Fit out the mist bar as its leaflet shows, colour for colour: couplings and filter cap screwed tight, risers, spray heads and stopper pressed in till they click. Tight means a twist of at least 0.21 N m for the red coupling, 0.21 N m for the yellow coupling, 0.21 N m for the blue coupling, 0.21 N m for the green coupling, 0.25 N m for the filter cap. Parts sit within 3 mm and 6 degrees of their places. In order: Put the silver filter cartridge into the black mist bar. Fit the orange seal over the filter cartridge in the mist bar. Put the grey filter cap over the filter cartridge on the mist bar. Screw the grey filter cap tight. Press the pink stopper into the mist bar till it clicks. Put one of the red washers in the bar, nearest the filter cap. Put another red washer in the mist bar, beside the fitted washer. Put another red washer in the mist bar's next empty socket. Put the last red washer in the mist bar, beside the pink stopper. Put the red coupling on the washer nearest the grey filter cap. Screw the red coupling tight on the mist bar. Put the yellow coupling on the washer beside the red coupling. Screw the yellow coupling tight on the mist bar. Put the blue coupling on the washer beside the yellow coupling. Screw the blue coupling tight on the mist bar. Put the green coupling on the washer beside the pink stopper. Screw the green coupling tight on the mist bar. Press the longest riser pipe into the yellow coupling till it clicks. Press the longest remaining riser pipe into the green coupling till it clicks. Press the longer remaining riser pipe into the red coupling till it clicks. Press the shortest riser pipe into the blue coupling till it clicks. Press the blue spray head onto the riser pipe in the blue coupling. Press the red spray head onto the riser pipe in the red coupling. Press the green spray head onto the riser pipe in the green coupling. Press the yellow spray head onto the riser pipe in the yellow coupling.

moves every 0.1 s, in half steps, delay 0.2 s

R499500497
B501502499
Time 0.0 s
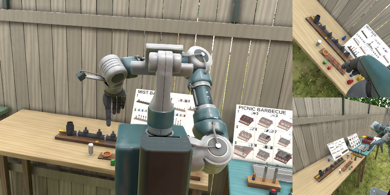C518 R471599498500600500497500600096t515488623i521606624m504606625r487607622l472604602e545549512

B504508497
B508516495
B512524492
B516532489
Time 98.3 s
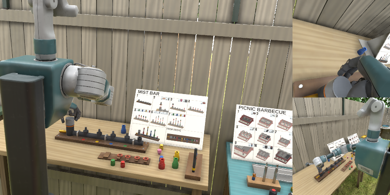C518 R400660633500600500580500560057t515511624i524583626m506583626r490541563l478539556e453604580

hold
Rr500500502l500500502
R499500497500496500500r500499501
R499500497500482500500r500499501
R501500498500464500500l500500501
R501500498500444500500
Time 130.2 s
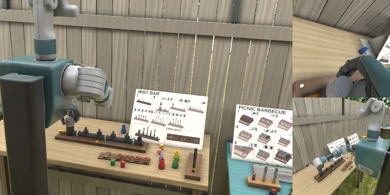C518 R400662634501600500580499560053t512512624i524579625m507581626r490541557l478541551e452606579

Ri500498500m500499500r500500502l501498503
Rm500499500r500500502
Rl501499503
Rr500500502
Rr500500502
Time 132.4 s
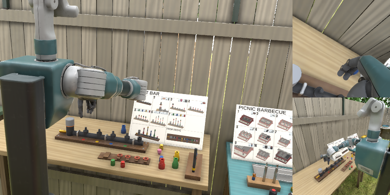C518 R426646624500600501539499592057t514511624i524582625m506583625r490540566l479539559e492594574

R564496476500464500500e583476437
R573502474500464500500e585474424
R581508472500464500500e583476414
R585514469500462500500e579478405
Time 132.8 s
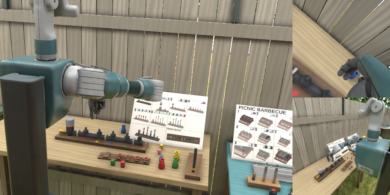C518 R439645620500600500513500599057t514511624i524582625m506583625r490540566l479539559e509591562

R586514472500462500500
R588514473499464502500
R588516473499464502500
R589514471500464500500
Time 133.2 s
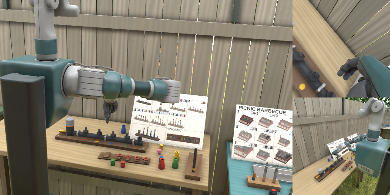C518 R457648614500600500486500599057t514511624i524582625m506583625r490540566l479539559e526586544

R588512473500464500500
R589514471500464500500
R589512471500462500500
R589512471501462498500
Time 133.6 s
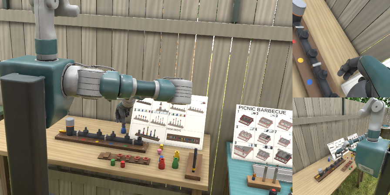C518 R476651608500600500461500592057t514511624i524582625m506583625r490540566l479539559e534580525

R586512472501462498500
R586514472500462500500
R584514471500462500500
R584516471500462500500
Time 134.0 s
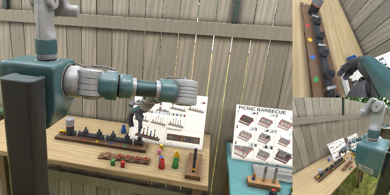C518 R495654602500600500438500579057t514511624i524582625m506583625r490540566l479539559e537577513

R582516470500462500500
R573524474500470500500e499506506
R560536483500480500500
R545546491499488497500
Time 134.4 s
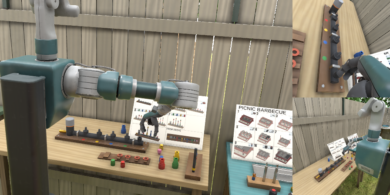C518 R513657597499600500420499560057t514511624i524582625m506583625r490540566l479539559e538579509

R533554492
R525548495
R517540497
R513528497
